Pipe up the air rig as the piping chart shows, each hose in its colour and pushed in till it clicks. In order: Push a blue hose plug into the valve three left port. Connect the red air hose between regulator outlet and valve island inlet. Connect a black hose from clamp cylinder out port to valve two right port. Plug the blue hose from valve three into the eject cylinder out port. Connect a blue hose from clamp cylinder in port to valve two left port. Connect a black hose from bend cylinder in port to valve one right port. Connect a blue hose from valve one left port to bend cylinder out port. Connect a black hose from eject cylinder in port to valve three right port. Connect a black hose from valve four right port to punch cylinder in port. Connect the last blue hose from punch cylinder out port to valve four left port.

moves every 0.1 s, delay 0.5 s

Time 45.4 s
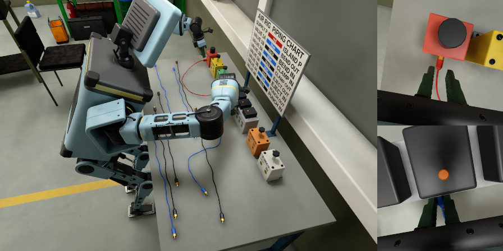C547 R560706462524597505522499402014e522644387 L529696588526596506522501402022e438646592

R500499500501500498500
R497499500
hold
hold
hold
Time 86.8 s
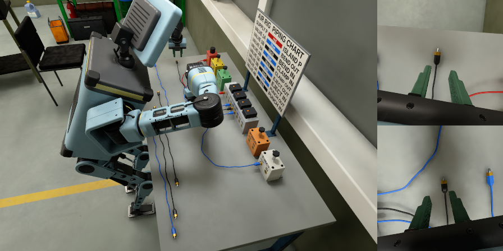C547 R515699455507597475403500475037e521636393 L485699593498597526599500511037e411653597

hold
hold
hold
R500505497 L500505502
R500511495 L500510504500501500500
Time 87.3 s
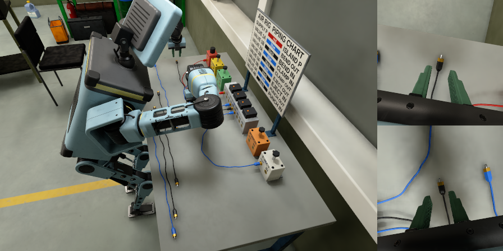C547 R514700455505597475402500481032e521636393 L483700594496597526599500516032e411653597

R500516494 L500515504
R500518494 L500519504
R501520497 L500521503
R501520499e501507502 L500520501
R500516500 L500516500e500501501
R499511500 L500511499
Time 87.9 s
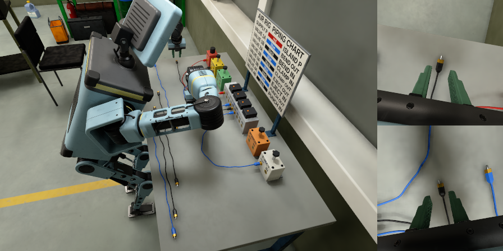C547 R514704453505597475402500480032e521638392 L483704595496597526599500515032e410654597

R500505500 L501505499
hold
hold
R500500500500500500468 L500499500500500500468
R500500500
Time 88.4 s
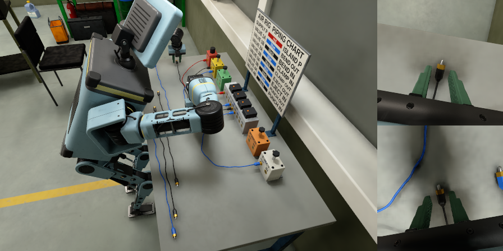C547 R515713452505597475402500480032e522642392 L483713596496597526599500515032e410655597

L500500500
hold
hold
hold
hold
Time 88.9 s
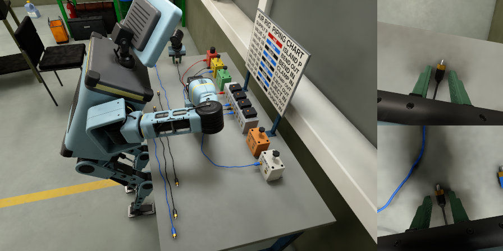C547 R514714452505597475402500480032e522642392 L483714596496597526599500515015e410655597

hold
hold
hold
R493499498 L492498499
R484496496 L483495497
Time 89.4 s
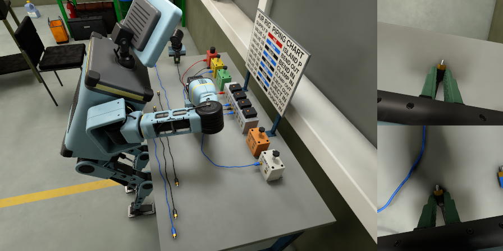C547 R514714452505597475402500481014e522642392 L483714596496597526599500515014e410655597

R475492496 L475491494
R468488496 L469488492500501500500
R465482496500498500500 L466482490500503500500
R468475497500495500500 L469475488500505500500e470505494
R486468500499491501500 L488468487500508500500
R508463504499487501500 L509464486500512501500
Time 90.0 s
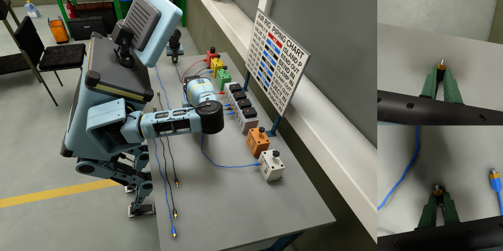C547 R506712451506597475402501480014e522641392 L475711594496597526599500515014e403655596

R522464507500484500500 L526465487500516501500
R527470508500483500500e496485496 L533469489500517501500
R528474509500483500500 L535472489500517500500
R527478509500483500500 L537476488500518500500
R527483509500483500500e499498498 L537482485500518500500e534487500
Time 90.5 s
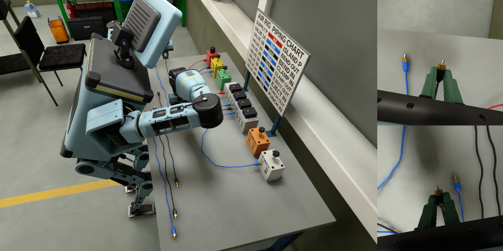C547 R498697451509597476405500467014e520634392 L467697588500596526600499502014e394656595

R527487511500483499500e496491502 L536487483500517500500e532486498
R527491512500482499500e495487503 L537490481500517499500e532488496
R528492513500482499500e497492504 L537493479500518500500
R529494514500483500500 L537494476500518500500
R529496515500483500500 L537495474500518500500
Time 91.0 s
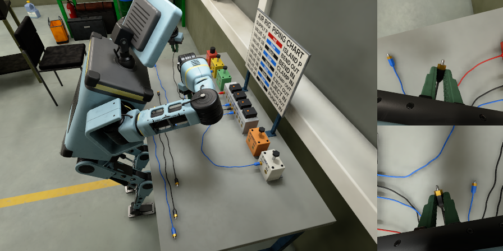C547 R513684456515597480421500439014e519629391 L487683581508597525595501468014e414649596

R527496516500482500500 L537496472500518499500
R525495516500482499500 L535497469500518499500
R523496515500483499500 L532499467500517499500
R520498515501483500500 L530501466500517500500e530494486
R515500515501483500500 L526504464500517500500e527495486
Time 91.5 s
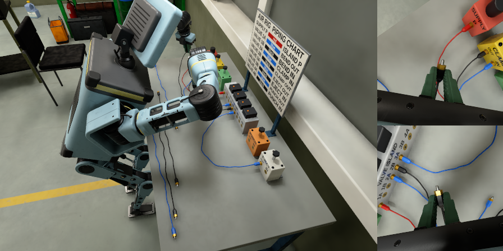C547 R528680463521597486445500416014e518626394 L507679569515597521579501439014e433644593

R510503516500482500500 L521508461499516500500e525498486
R507508516500482499500 L517512459499515500500
R506514515500483499500 L515515459500514500500
R505520514500483500500 L514519460500513499500
R504527514500483500500 L514524463500512499500
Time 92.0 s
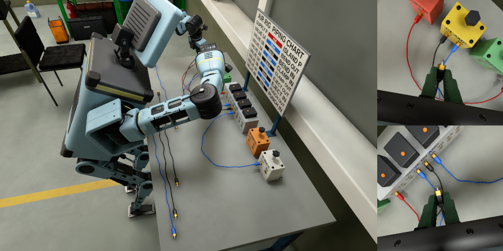C547 R540678471525597494476500403014e518629398 L524679550521597515554501416014e450641585

R506533514501485500500 L516530471500511500500e521510486
R509537512501488500500 L518534480500509500500e517512486
R511535508500493500500 L516533489499506500500
R512530504500497500500 L513528496
R511520503 L510519500
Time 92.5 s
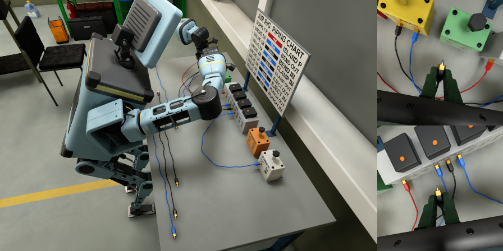C547 R543687480526597502509500400014e520636402 L533688528525597509531501405014e464644577

R508512502 L508513501
R505505501 L505506501
hold
hold
hold
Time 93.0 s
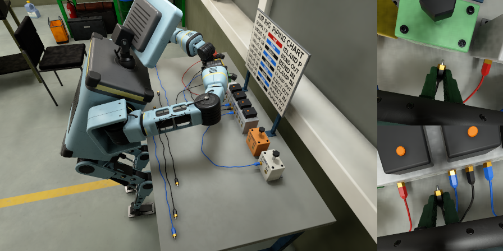C547 R549704484525597506521500402014e521646405 L541704522525597506522500402014e471651572

hold
L501500501
R501500500
R503500501 L502500501
R504500501 L503500501
R504500501 L504500502
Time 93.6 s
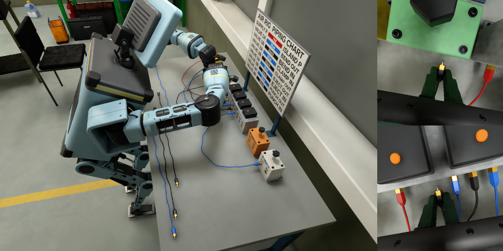C547 R551706484525597506521500402014e521647405 L542706523525597506522500402014e471652571

R504500501 L504500502
R504500502 L504500501
R504500502 L504500501
R505499502 L504500502
R505500502 L504500502
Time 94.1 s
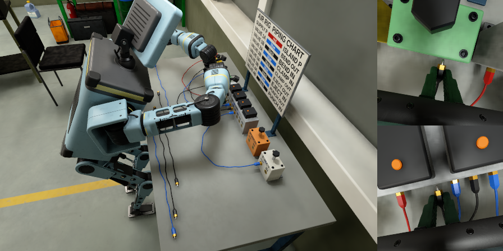C547 R552706484525597506521500402014e521647406 L543706523525597506522500402014e471652571

R506500502 L506500503
R508500502 L507500503
R509500502 L508499503
R510500502 L509499503
R509500503 L509499503501500498500
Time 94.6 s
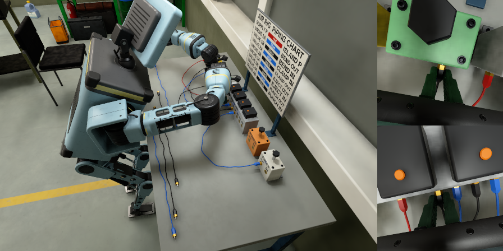C547 R554706485525597505521500402014e521647407 L545706523525597506522500402014e472652570

R509500502 L508499503
hold
R510499503 L508499502
hold
hold
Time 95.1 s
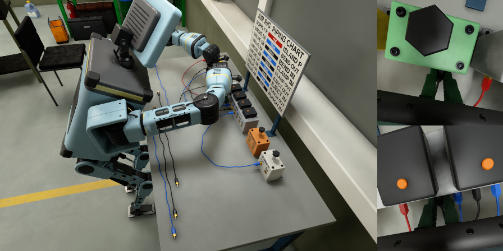C547 R555706485524597505521500402014e521648409 L546706524524597506521500402014e473652569

R507499502 L505499502
R504499502 L503499501
R501499501 L500499501
R499499501 L498499501
L497499500
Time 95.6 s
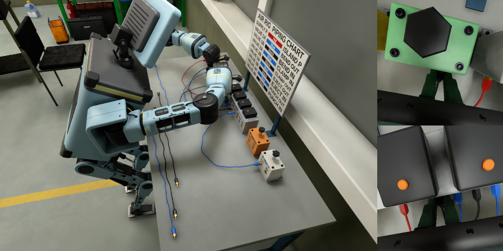C547 R555706485523597505521500402014e521648409 L546706524524597506521501402014e474652568

R499499500
hold
hold
R499499500500500500514 L497499500500500501515
R499499501500500500507 L497499500500500501507
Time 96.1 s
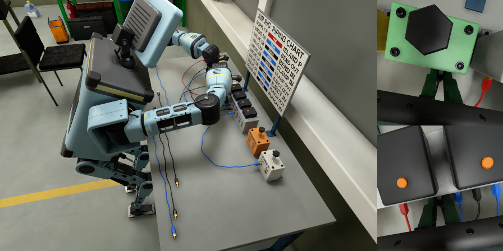C547 R555706485525597505521500402014e521647408 L546706524526596506521500402014e473652570

hold
hold
hold
R500500499
hold
hold
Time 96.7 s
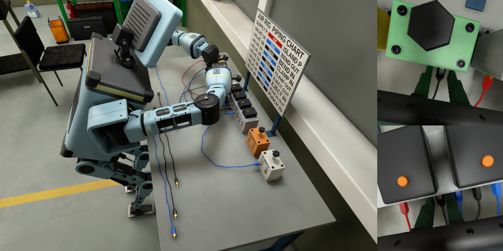C547 R554705485525597506521500402021e521647408 L545706524525597506521500402021e472652570

hold
R499493500 L499492500e499492500
R497485499 L496484499
R490480497500501500500 L487480500500498500500
R482481493500503500500 L476482502500496500500
